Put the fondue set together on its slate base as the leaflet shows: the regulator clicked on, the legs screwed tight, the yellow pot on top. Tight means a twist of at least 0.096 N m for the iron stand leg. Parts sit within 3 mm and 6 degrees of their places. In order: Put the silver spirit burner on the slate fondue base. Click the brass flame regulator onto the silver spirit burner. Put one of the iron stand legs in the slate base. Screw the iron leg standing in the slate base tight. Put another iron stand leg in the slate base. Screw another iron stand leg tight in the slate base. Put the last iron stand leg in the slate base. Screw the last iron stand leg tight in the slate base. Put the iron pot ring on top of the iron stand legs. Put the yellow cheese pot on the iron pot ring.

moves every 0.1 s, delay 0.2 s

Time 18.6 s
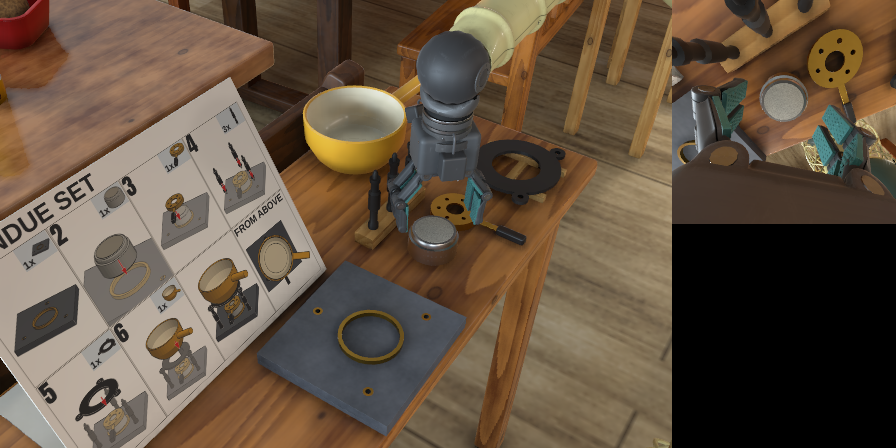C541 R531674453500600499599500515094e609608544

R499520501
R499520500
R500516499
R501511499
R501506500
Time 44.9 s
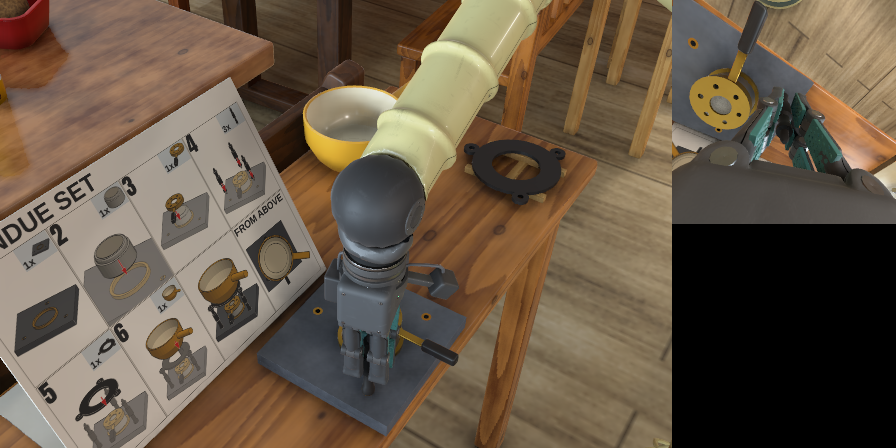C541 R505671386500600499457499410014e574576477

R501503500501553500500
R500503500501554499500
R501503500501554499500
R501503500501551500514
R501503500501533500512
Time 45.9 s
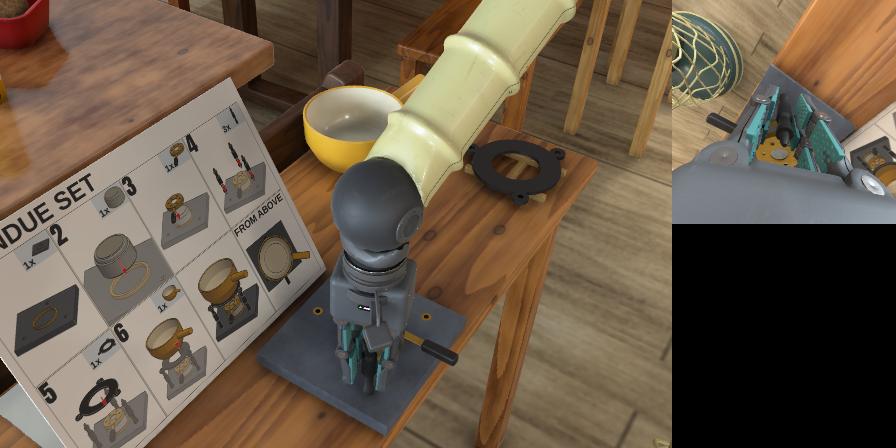C541 R504672386500600500404500527026e584557456

R500501500500447500500
R500500500500446500500e486525526
R500500499500446500500
R500500499500446500500
R500501501500446500500
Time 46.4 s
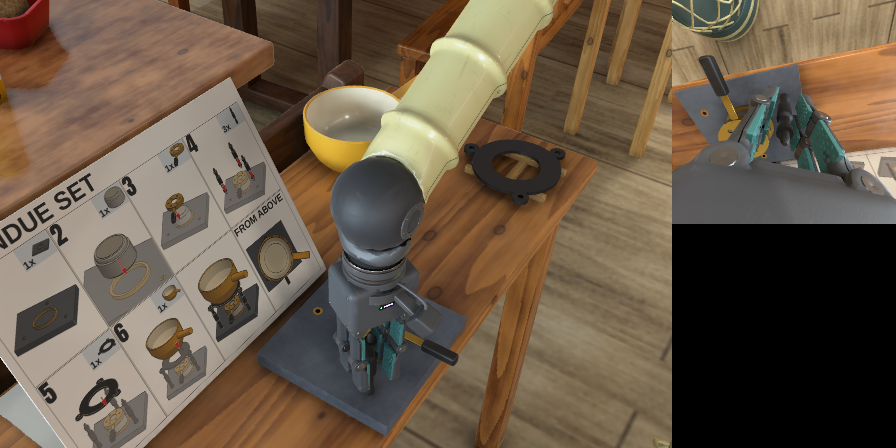C541 R505671385500600500422500437026e577569471

R500501500500446500500
R500500499500446500500
R500500500500446500500
R500501500500446500500
R501501500500447500500
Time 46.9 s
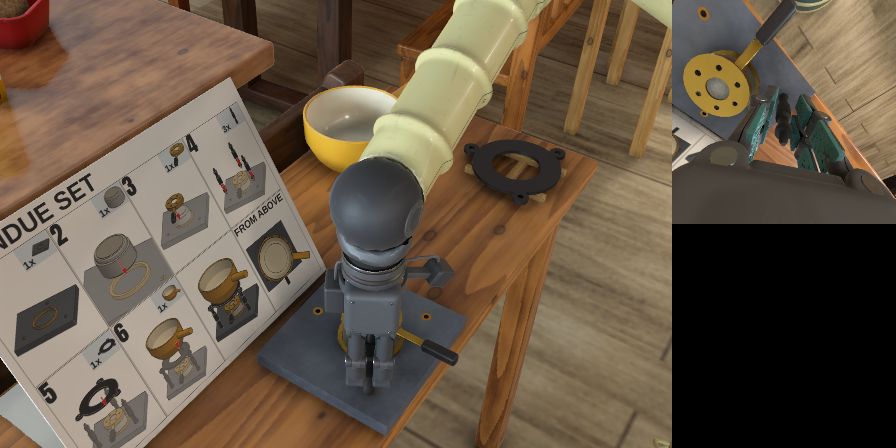C541 R505671386500600500504500400026e572582481

R500500500500449500500
R500500500500449500500
R500500500500448500500
R500500499500448500500
R500500500500449500500
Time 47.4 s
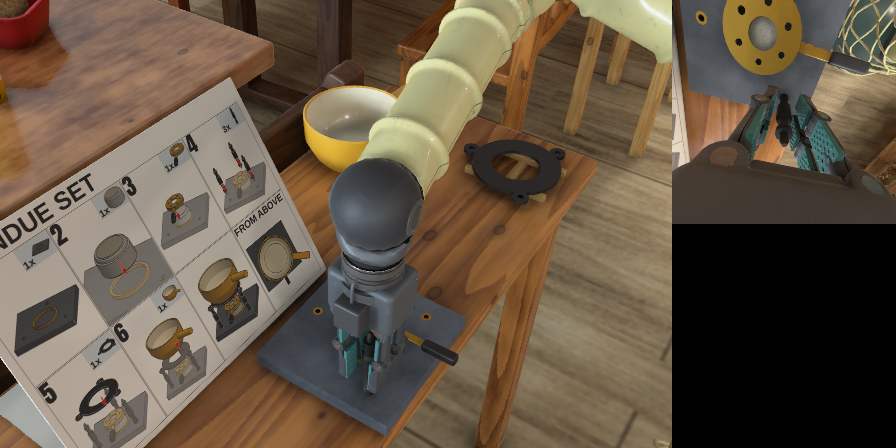C541 R505671386500600500587500450026e567595487

R500500500500448500500
R501501500500448500500
R500501499500448501500
R500500499500448500500
R500499500500448500500
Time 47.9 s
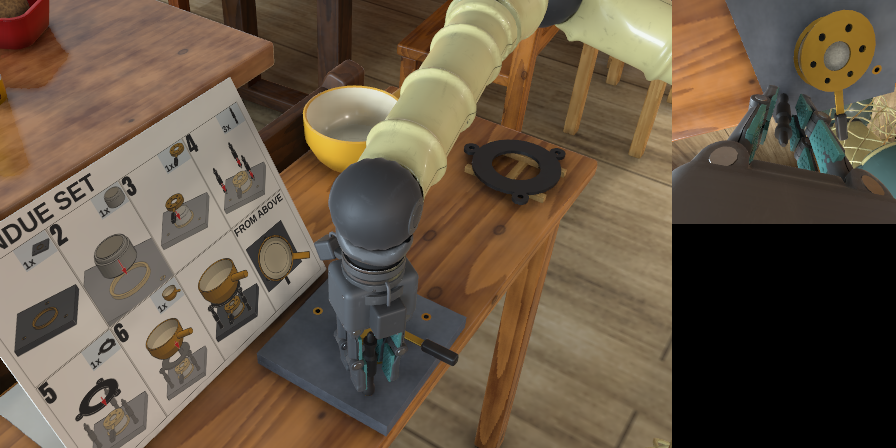C541 R504672386500600500584500554026e564608491

R501501500500449500500
R500500500500449500500
R500500499501448500500
R500500499500448500500
R501500500500448500500
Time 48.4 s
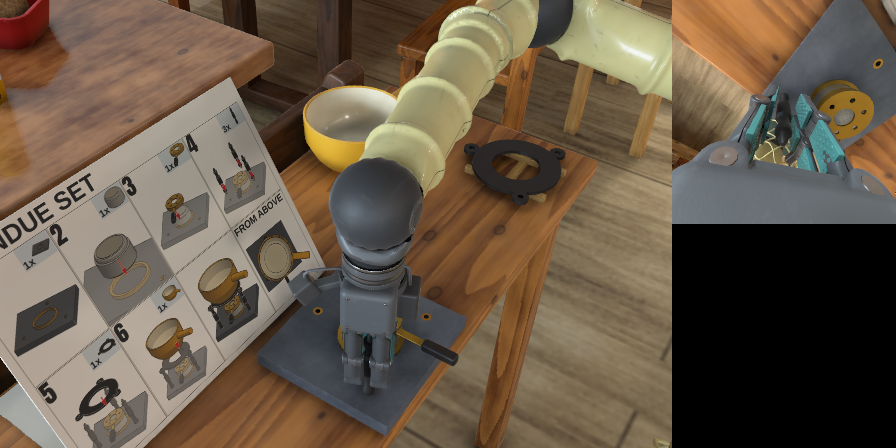C541 R504671386500600500510500599026e562615492

R500501501500449500500
R500500500500453500500
R500500499500470500500
R500500500500489501500
hold
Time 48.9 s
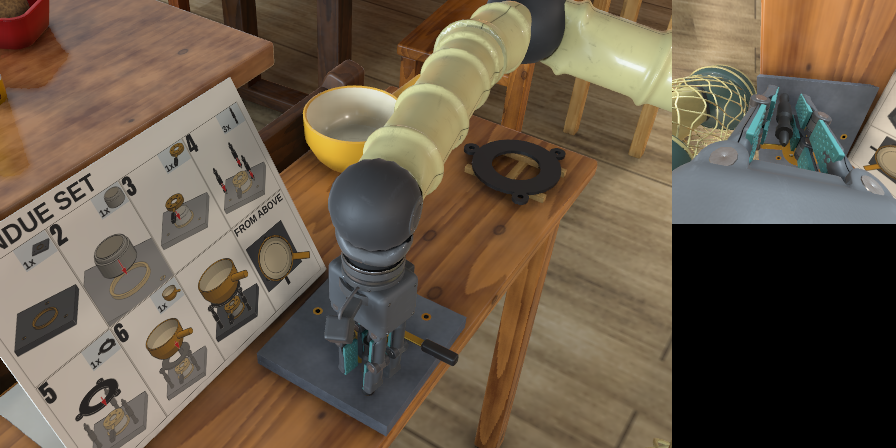C541 R504672386501600500425501566026e561621492

R500500500500500500474
hold
hold
hold
hold
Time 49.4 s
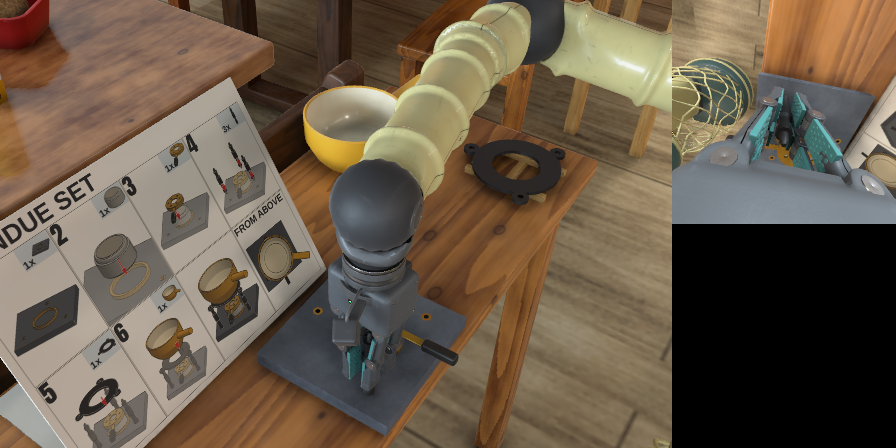C541 R504672386500600500424500565014e561621492

hold
R501500500500521500500
R501500500500543500500
R500500500500550500500
R500500500500551500500e502490499
R500500500500552500500
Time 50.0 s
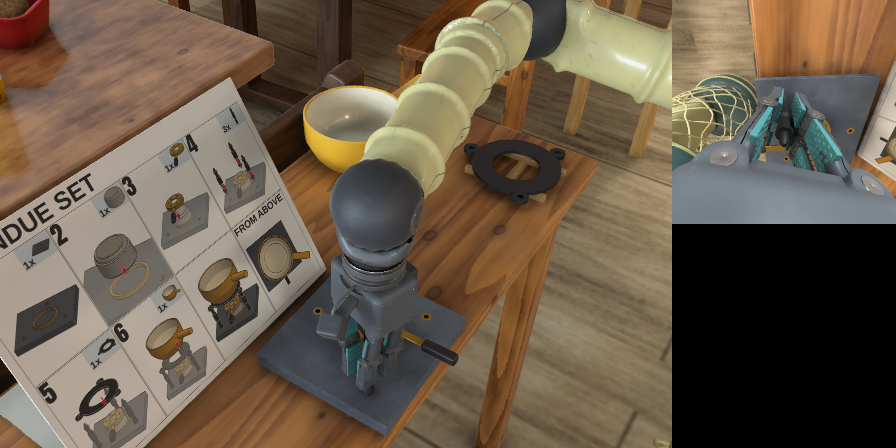C541 R504672386500600500457500590014e562618492

R500500500500552500500
R500500500500552500500
R500500500500552500500
R500500500500552500500
R500500500500551500500
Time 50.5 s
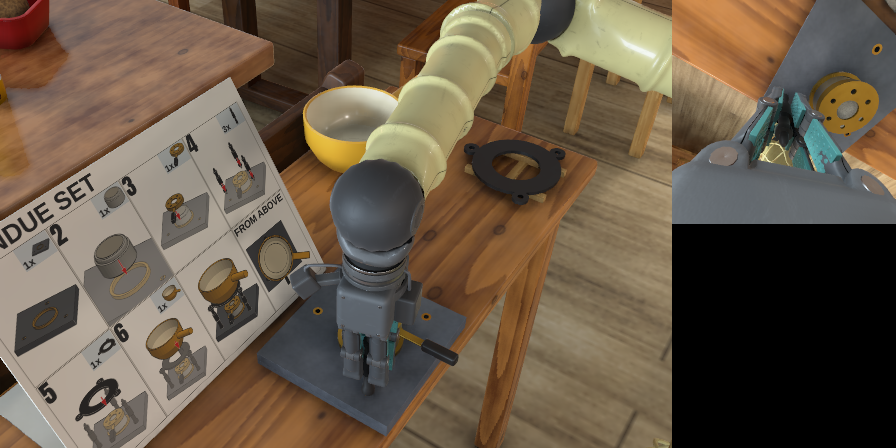C541 R504672386500600500543500590014e563612491

R501500500500551500500
R500500500500552500500
R500500500500552500500
R500500500500552500500
R500500500500552500500
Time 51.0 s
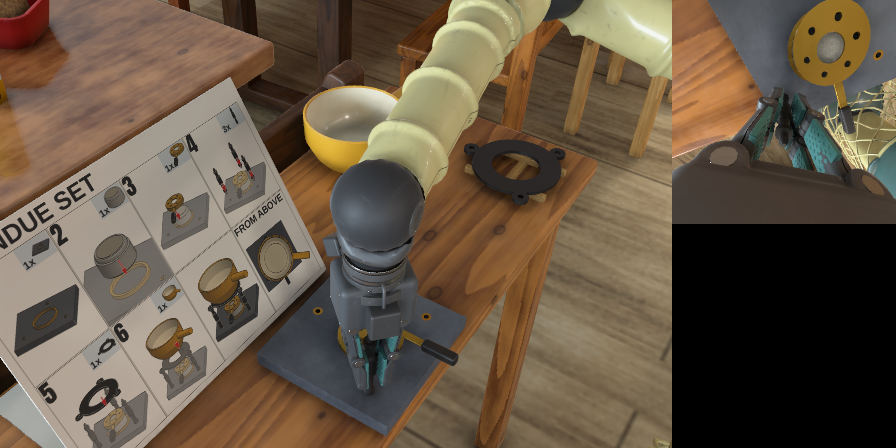C541 R504672386500600500599500513014e565603489

R500500500500552500500
R500500500500552500500
R500500500500552500500
R500500500500552500500
R500500500501552500500
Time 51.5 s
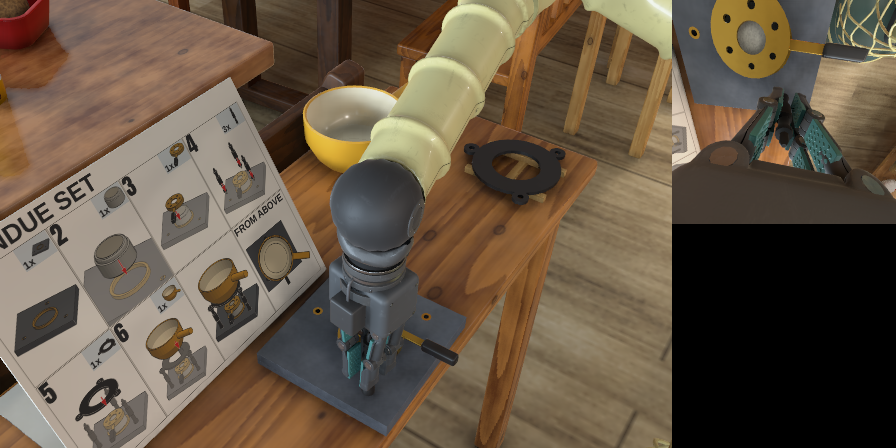C541 R505672386500600500565500424014e568591486

R500500500501553500500
R500500500500554500500
R500500500500555500500
R500500500501555500500
R500500500501554500500
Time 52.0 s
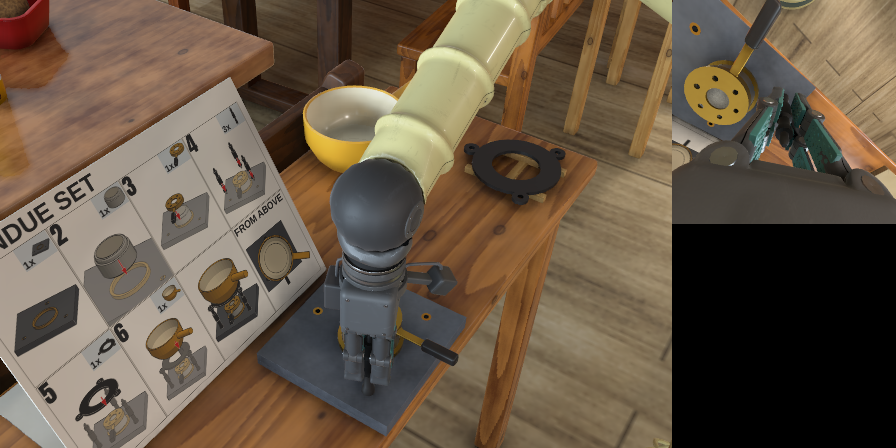C541 R505672386500600499459499409014e574576477

R500500500501554500500
R500500500501554499500
R501500500501554499500
R501500500501551500514
R500500500501532500512
